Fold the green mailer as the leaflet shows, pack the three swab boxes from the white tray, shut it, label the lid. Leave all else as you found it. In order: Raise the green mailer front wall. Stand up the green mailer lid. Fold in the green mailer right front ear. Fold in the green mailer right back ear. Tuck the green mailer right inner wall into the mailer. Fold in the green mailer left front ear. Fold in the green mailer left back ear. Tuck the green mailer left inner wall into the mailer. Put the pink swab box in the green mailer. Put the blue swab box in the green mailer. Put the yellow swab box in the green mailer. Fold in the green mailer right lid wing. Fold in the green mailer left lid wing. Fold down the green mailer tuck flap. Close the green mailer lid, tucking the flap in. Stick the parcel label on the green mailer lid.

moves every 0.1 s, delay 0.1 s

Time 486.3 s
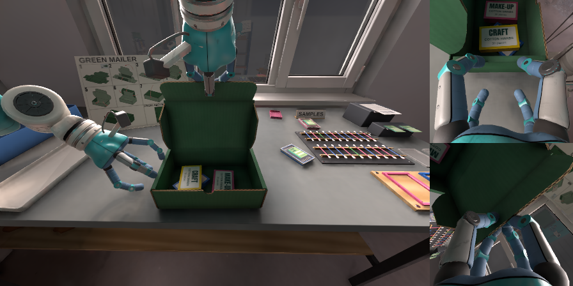C535 R498516327501572569500431572006t500487622i504500619m500507619r494500619e570466300 L462560311571571501550451428065t500539623i540500623m500461623r460500623e376509258 E500535

R499514496531501500500e477513499
R499515499532501499500e471517497
R499516501531501499500
R499515501527501499500 Lt500500501
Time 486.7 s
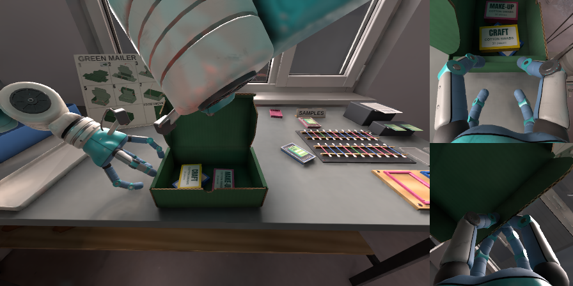C535 R498520325501534594500406534005t500488622i504500619m500507619r494500619e561470299 L462559311571571501550452428064t500539623i540500623m500461623r460500623e375509258 E500535

R499503500507501500500 Li480500497
R499490499484501500500
R500484498473500500500e521480504
R500484498471500501500e521480503 Lt500501500
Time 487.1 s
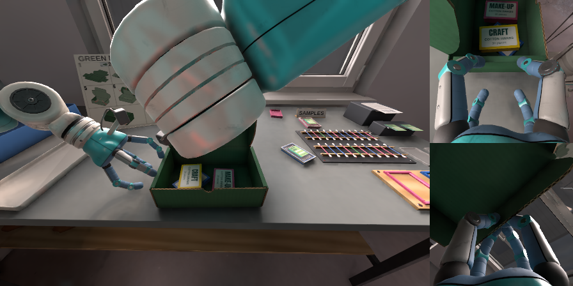C535 R498520325501535594500406535005t500488622i504500619m500507619r495500619e558473298 L462559311571571501550451428064t500539623i539500623m500461623r460500623e375509258 E500535

R499484500471500501500
R499486500474500500500t500517489i483500487r518500487
R500491500484501500500t500508494i493500494m500492494r508500494
Rt500490500i515500502m500513502r486500502
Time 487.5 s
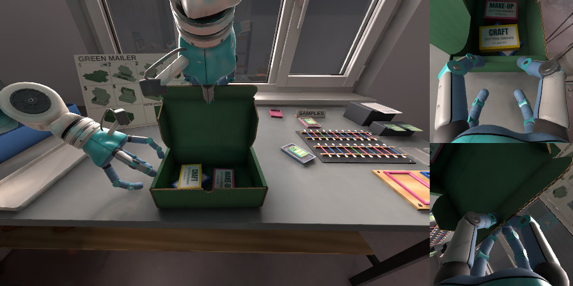C535 R498516323501569572500428569005t500488622i504500619m500507619r495500619e567466299 L462559311571571501550451428065t500539623i539500623m500461623r460500623e375509258 E500535

R500497500500500501500t500477501i530500504m500528504r471500504 Lt500501500
Rt500476501i532500504m500528504r467500504 Lt500502500
R500500499500500500500i523500503
R500500500t500494500i511500501r489500501
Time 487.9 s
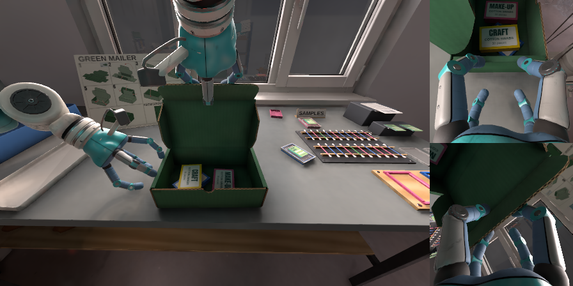C535 R498515324500570571501429570050t500466623i530500623m500530623r469500623e568466300 L462559311571571501550452428065t500539623i540500623m500461623r460500623e375509258 E500535

Li481500496
R500497500499500500500t500496500i505500500m500506500r496500500
R500488498494500500500t500488500i513500500m500514500r488500500
R500478496490500500500t500482500i518500500m500519500r482500500
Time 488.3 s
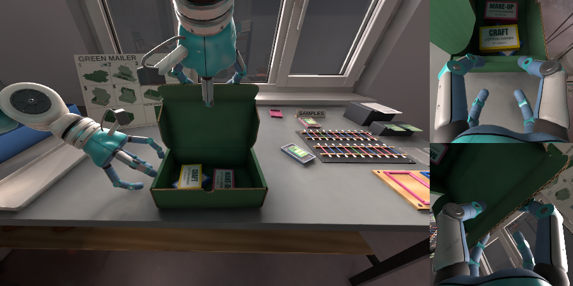C535 R498515323500572569501431572063t500461623i538500623m500538623r461500623e568466299 L462559311571571501550452428066t500540623i540500623m500461623r460500623e375509258 E500535

R500473494487500500500 Li481500497
R500474497486500500500
R501481513486500500500e503489499 Le503503502
R501489531485500500500i502500500e501494499 Le503503502
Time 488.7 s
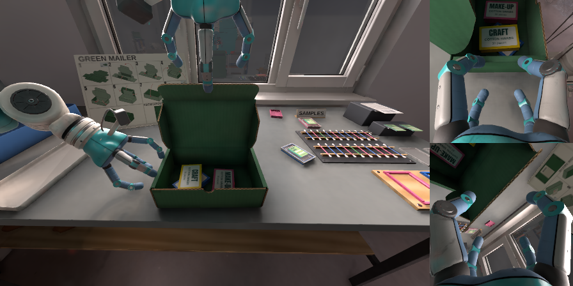C535 R498504322500584554501446584096t500445623i554500623m500555623r445500623e570460299 L462559311571571501550452428066t500540623i540500623m500461623r460500623e375509258 E500535

R501493539485500501500
R501494538487500501500 Lt500500501
R501496523492500500500
R500498507
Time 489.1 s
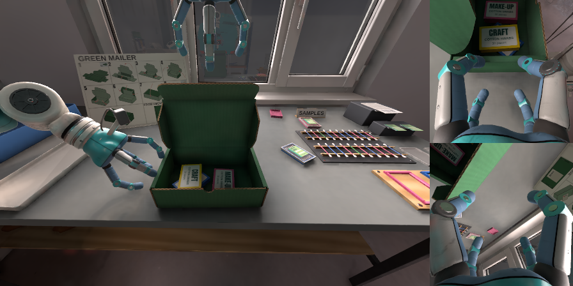C535 R499501337500594535501465594097t500444623i555500623m500555623r445500623e568459299 L462559311571571501550452428066t500540623i540500623m500461623r460500623e375509258 E500535

hold
hold
R500512498495499500500 Li481500497
R500523493491498500500
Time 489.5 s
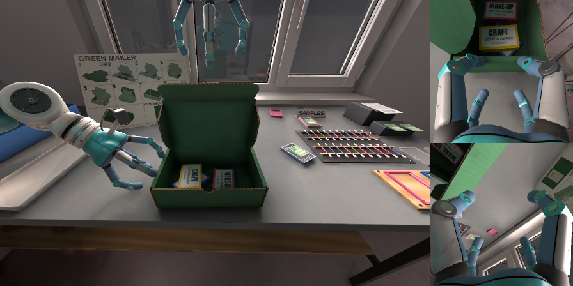C535 R498502338500594534501466594097t500444623i555500623m500555623r445500623e567459299 L462559311571571501550451428066t500540624i540500623m500461623r460500623e375509258 E500535

R500522484493498500500
R500516475496499500500
R500513470 Lt500500499
R500513469e508506500
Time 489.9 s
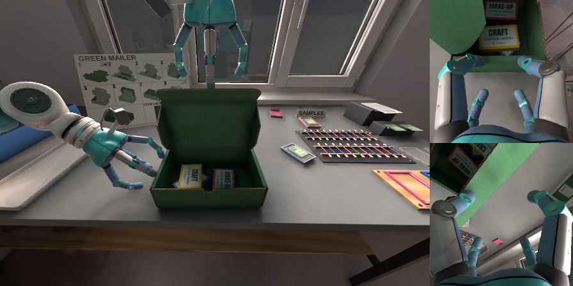C535 R498511329500597524499476597097t500445623i555500623m500555623r445500623e569465300 L462559311571571501550451428066t500540624i540500623m500461623r460500623e375509258 E500535

R500514469
R500516471499500500500
R500519480495500500500
R500521491490500500500t500498500
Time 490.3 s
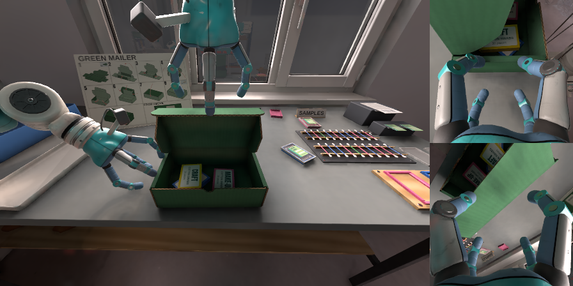C535 R498518316500597523498477597096t500445623i555500623m500555623r444500623e571468300 L462559311571571501550452428066t500540623i540500623m500461623r460500623e375509258 E500535

R500521500488500500500
R500522505487500500500
R500524507489500500500
R501526507492500500500
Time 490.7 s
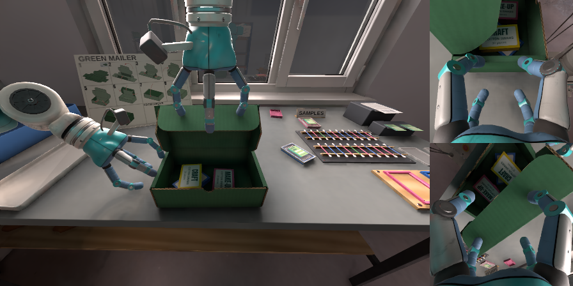C535 R498527316500600506499494600098t500444623i556500623m500555623r443500623e570474299 L462559311571571502550452428066t500540623i540500623m500461623r460500623e375509258 E500535

R501524501501500500500r502500500
R501521494511500499500
R500517489518500499500
R500515486521500500500
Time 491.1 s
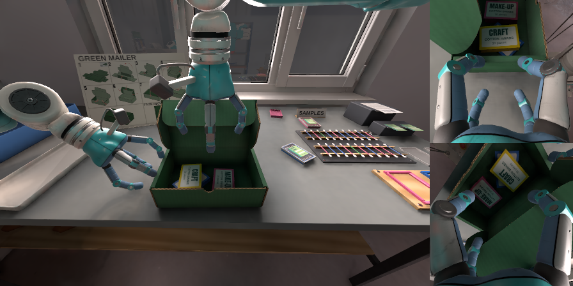C535 R499536315500599513498487599100t500444623i556500623m500558623r445500623e570480299 L462559311571571502550452428066t500540623i540500623m500461623r460500623e375509258 E500535

R500516485522500501500m500497501r500500501e499504499
R500515486521500500500m500496501
R500510492512500500500m500495502
Rm500494502
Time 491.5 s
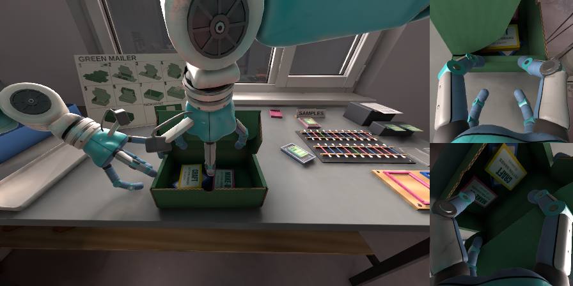C535 R499542309499590543498457590102t500444623i556500623m500559622r444500623e570482298 L462559311571571502550452428066t500540623i540500623m500461623r460500623e375509258 E500535

R500501501500501500500m500493502
R500501501m500492502
hold
R500499502m500492501
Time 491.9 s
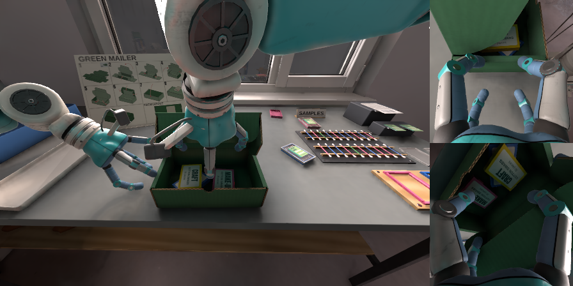C535 R498542309499590544499456590101t500444623i556500623m500558623r444500624e569482298 L462559311571571502550452428066t500540623i540500623m500461623r460500623e375509258 E500535

R500489503497500500500m500491501
R500477505494500500500r501500499
R500470505493500500500
R501467504493501500500i500500499 Lt500500501i481500496
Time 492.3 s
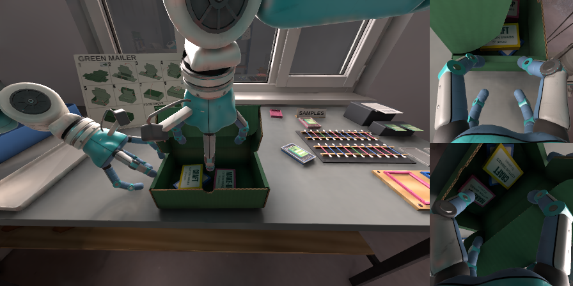C535 R498537310499593538499462593099t500444623i556500623m500557623r446500623e570480298 L463559310571571501549451428065t500539622i540500623m500461623r460500623e375509258 E500535

R501466505494501500500 Lt500500501i490500498
R500467505493500500500m500492502r498500500 Li510500501
R500466506492500500500m500489502e500481501 Li515500503
R500468508493500500500e499480501 Li514500502
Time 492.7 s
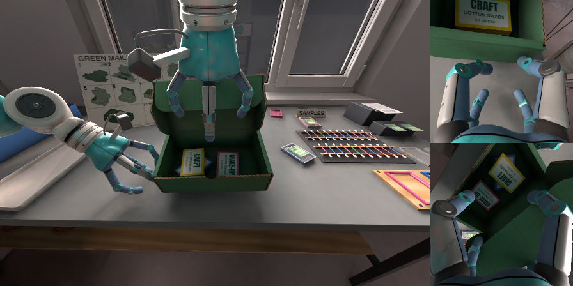C535 R499523312499596527499473596102t500444623i555500623m500559623r445500623e571473299 L462562309569572499550451429065t500540623i529500621m500461623r460500623e376509258 E500535

R500473516495500500500m500487501r498500500
R500479524496500500500i501500500m500486501
R500482529497500500500
R500486529498500500500m500485501
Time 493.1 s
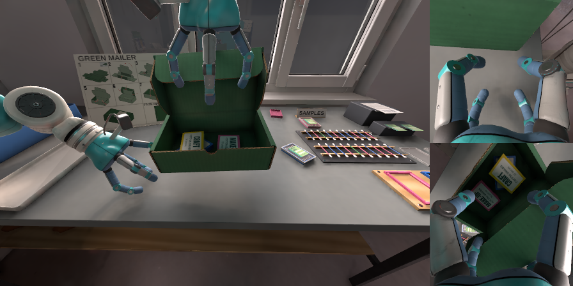C535 R499512320500598519499481598102t500444623i555500623m500559623r445500623e571466299 L462561309569572499551451429065t500540623i539500623m500461623r460500623e376509258 E500535

R500492517499500500500m500485501
R500496505m500484501
Ri501500501m500483501
Rr498500500
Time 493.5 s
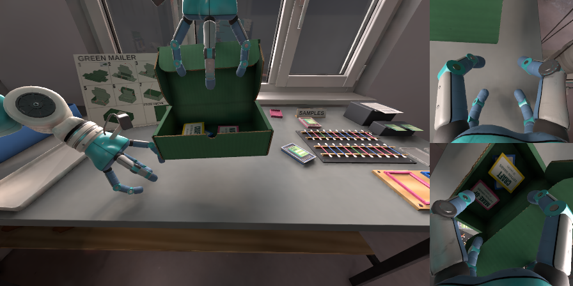C535 R499510327500598517499483598101t500444623i555500623m500558623r445500623e569464299 L462561309569572499551451429065t500540623i539500623m500461623r460500623e376509258 E500535

Rm500483501
Ri501500500m500483501
hold
Rm500483500r498500499
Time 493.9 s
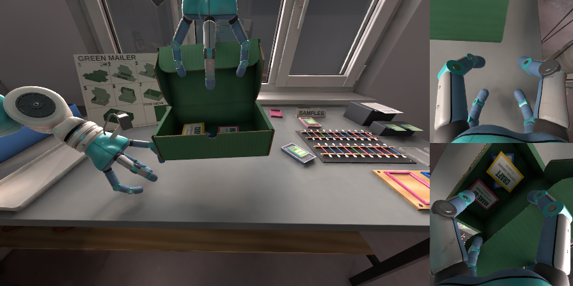C535 R498510327500598518499482598100t500444623i555500624m500557623r444500623e569464299 L462561309569572499551451429065t500540623i539500623m500461623r460500623e376509258 E500535

Ri501500499
Rm500483500
hold
Ri502500499m500484501
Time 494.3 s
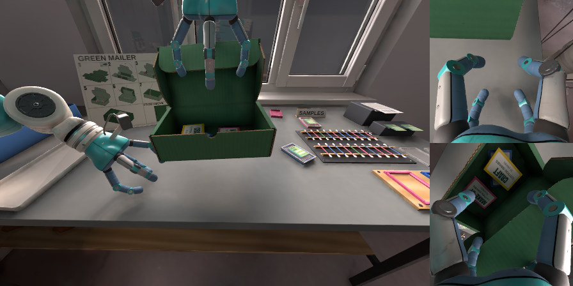C535 R499510327500598518499482598098t500444623i555500623m500555623r445500623e569464299 L462561309569572499551451429065t500540623i539500623m500461623r460500623e376509258 E500535

R499501495500500501500 L494497499
R499506488499499502500 L484494499500499500500
R500510484499499503500 L482489499500498500500
R500512483500499504500 L490482499
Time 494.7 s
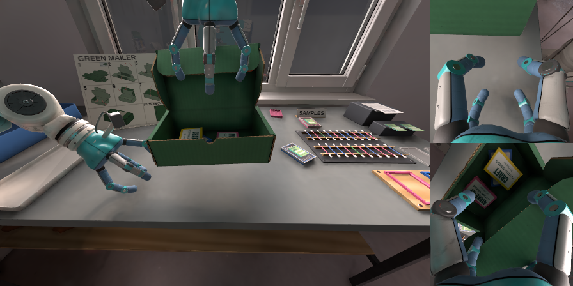C535 R498512323498599517499483599098t500444623i555500623m500555623r445500623e570465299 L458560309569572500551451430065t500540623i539500623m500461623r460500623e374508257 E500535

R500514484500499503500m500485501 L497483499
R500515486499500502500 L499491499
R500517488500500502500
R500518490i502500500r497500500
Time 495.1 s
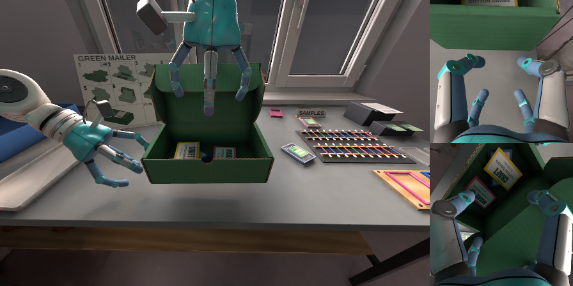C535 R498519317493598516499484599098t500444623i555500623m500555623r445500623e573471299 L456555309569572500552451430065t500540623i539500623m500461623r460500623e371505256 E500535

R500519493
R500519494
R500518496
R500517498
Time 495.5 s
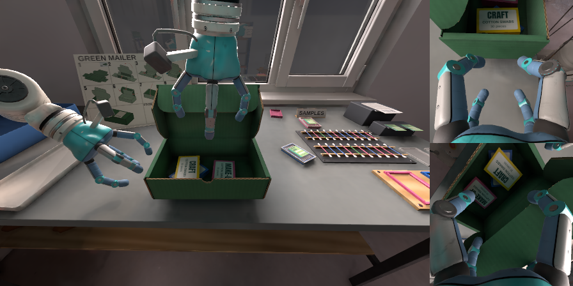C535 R498528314493598517499483599098t500444623i556500623m500555623r444500623e574476299 L456555309569572500552451430065t500540623i539500623m500461623r460500623e371505256 E500535

R500515499
R500511499
R500508499
R500507499r498500499
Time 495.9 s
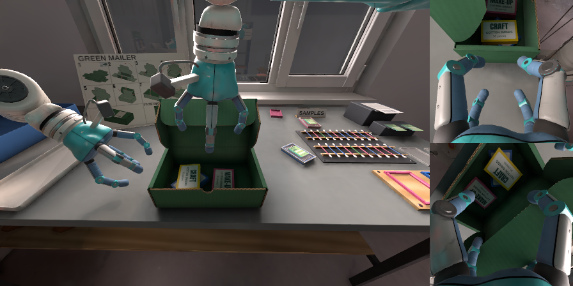C535 R498535314493598517499483599098t500444623i556500623m500555623r444500623e574481298 L456555309569572500552451430065t500540623i539500623m500461623r460500623e371505256 E500535

R500505499e500500500
hold
R501500500499500500500m500487501
R501500499m500488501r499500500
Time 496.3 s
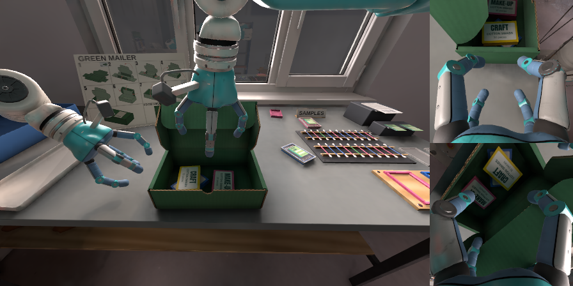C535 R498536314493598517499483598096t500444623i556500623m500553623r444500623e574481298 L456555309569572500552451430065t500540623i539500623m500461623r460500623e371505256 E500535

Rm500489501
L503499499
Rm500490501 L511501499
L517504499500501500500
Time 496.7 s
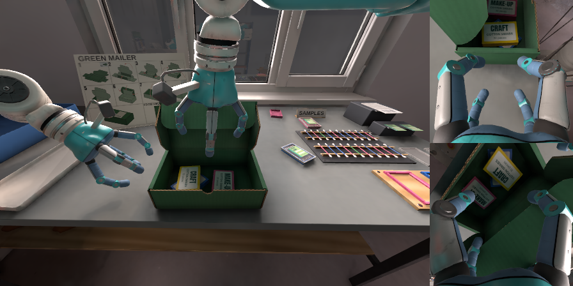C535 R498536314493598517499483599096t500444623i556500623m500554623r444500623e574481298 L457555309569572500552451430065t500540623i539500623m500461623r460500623e371505256 E500535

L514508499
Rm500491501 L508510500
L504511500
L503511499
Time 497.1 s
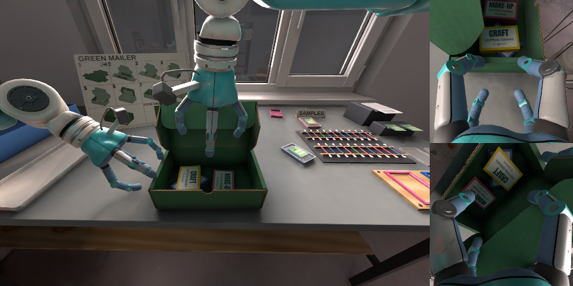C535 R498536314493598517499483599096t500444623i556500623m500554624r444500623e574481298 L463559309569572500551451429065t500540623i539500622m500461623r460500623e375508258 E500535

Rm500492501
L502510497i501500502
hold
Lt500498500i501500503
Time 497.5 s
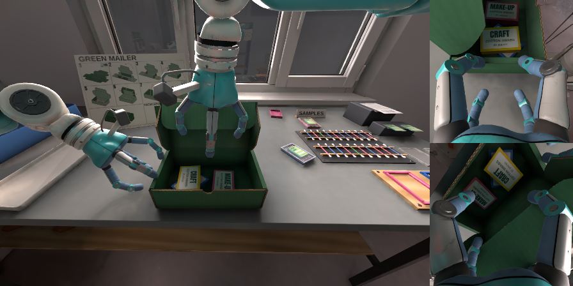C535 R498537314493598517499483599097t500444623i556500623m500554624r444500623e575481298 L463559310571571501550450429067t500541623i539500621m500461623r460500623e375509258 E500535

Rt500499500i501500500m500502499r499500500
Rt500489499i511500499m500513498r489500499
Rt500471493i530500493m500531493r470500493 Li502500503
Rt500459482i543500482m500542482r458500482 Lt500497500
Rt500464478i539500477m500536478r462500477 Li502500503
